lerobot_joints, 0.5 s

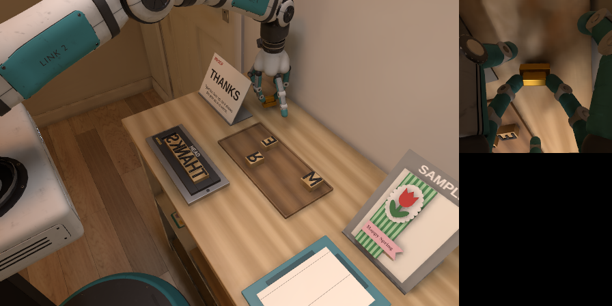R joints -11 68 50 0 62 85, 766 136 49, 0 0 -100, 27 -96 0, 106, tips 0 -45 147, 74 -24 146, 13 15 151, -69 95 129, -22 -8 152. Torso joints 720. Base. Camera 208 -449 630, 39 57 -72, 81 -59 -2
{"j1.pos": -10.8, "j2.pos": 68.5, "j3.pos": 49.8, "j4.pos": 0.3, "j5.pos": 61.7, "j6.pos": 85.2, "grip.pos": 67, "thumb_x.pos": 0.0, "thumb_y.pos": -45.0, "thumb_z.pos": 146.8, "index_x.pos": 74.1, "index_y.pos": -23.8, "index_z.pos": 146.3, "middle_x.pos": 13.0, "middle_y.pos": 15.3, "middle_z.pos": 151.2, "ring_x.pos": -69.0, "ring_y.pos": 94.9, "ring_z.pos": 129.2, "little_x.pos": -21.7, "little_y.pos": -8.3, "little_z.pos": 152.2, "t1.pos": 719.8, "forward.pos": 0.0, "left.pos": 0.0, "turn_left.pos": 0.0}

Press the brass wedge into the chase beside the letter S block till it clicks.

{"j1.pos": -4.2, "j2.pos": 61.7, "j3.pos": 60.0, "j4.pos": 0.3, "j5.pos": 58.3, "j6.pos": 77.1, "grip.pos": 57, "thumb_x.pos": 0.0, "thumb_y.pos": -44.8, "thumb_z.pos": 146.8, "index_x.pos": 73.9, "index_y.pos": -23.6, "index_z.pos": 146.4, "middle_x.pos": 7.5, "middle_y.pos": 10.6, "middle_z.pos": 148.4, "ring_x.pos": -68.5, "ring_y.pos": 94.6, "ring_z.pos": 129.6, "little_x.pos": -14.2, "little_y.pos": -3.8, "little_z.pos": 149.3, "t1.pos": 720.0, "forward.pos": 0.0, "left.pos": 0.0, "turn_left.pos": 0.0}
